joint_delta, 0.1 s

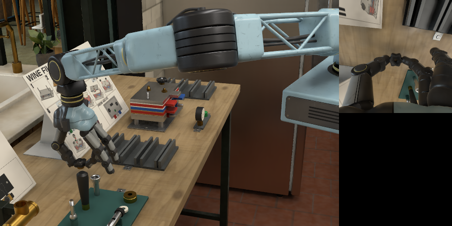R joints -73 83 -72 86 81 72 145, 686 421 51, 0 -1 -100, -91 -41 0, 28, tips 0 -26 175, 30 97 175, 0 25 178, -30 99 175. Torso joints 631. Camera -209 1205 684, 54 -74 -39, -81 -58 -2

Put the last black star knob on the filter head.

R495472479507476523485485t500529487i500497501m500455477r500498501 T496
